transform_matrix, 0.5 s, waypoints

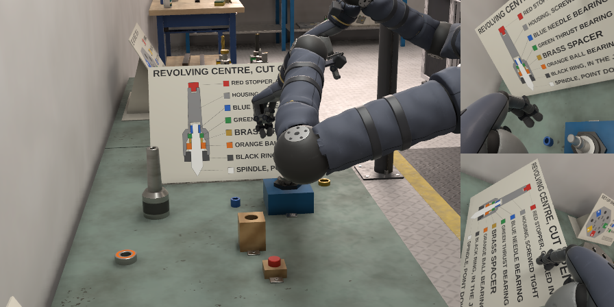R 558 -193 252, 0 0 -100, 100 0 0, 96, tips 15 -12 123, 24 105 124, 6 106 125, -10 40 66, -22 39 60. L 524 88 171, 3 1 -100, -90 43 -3, 64, tips 15 -7 125, 24 -86 125, 6 -86 126, -10 -41 61, -22 -39 55. Base. Camera -118 1423 609, 47 -83 -31, -87 -49 -3
right matrix: 0.000 1.000 0.000 0.558 1.000 0.000 0.001 -0.193 0.001 0.000 -1.000 0.252; gripper: 0.096; thumb: 0.015 -0.012 0.123; index: 0.024 0.105 0.124; middle: 0.006 0.106 0.125; ring: -0.010 0.040 0.066; little: -0.022 0.039 0.060
left matrix: -0.426 -0.904 0.034 0.524 -0.904 0.427 0.014 0.088 -0.028 -0.025 -0.999 0.171; gripper: 0.064; thumb: 0.015 -0.007 0.125; index: 0.024 -0.086 0.125; middle: 0.006 -0.086 0.126; ring: -0.010 -0.041 0.061; little: -0.022 -0.039 0.055
base: 0.000 0.000 0.000

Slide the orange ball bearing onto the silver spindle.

right matrix: 0.000 1.000 0.000 0.559 1.000 0.000 0.000 -0.192 0.000 0.000 -1.000 0.252; little: -0.021 0.038 0.060
left matrix: -0.126 -0.992 0.013 0.598 -0.992 0.126 0.009 0.264 -0.011 -0.011 -1.000 0.131; gripper: 0.069; thumb: 0.015 -0.005 0.125; index: 0.023 -0.089 0.126; middle: 0.006 -0.089 0.126; ring: -0.010 -0.041 0.065; little: -0.021 -0.039 0.059
